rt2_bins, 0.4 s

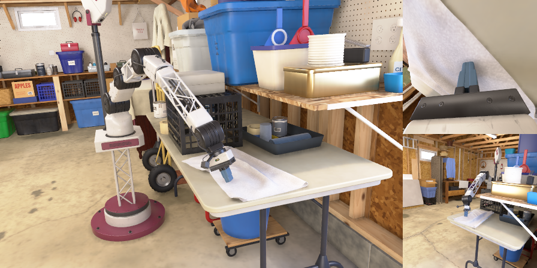R 397 -1183 759, 27 -33 -90, -70 58 -42, 0. Camera -2 -2274 1270, 25 93 -27, 96 -28 -6

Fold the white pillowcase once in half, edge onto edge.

0 109 131 128 147 141 121 255
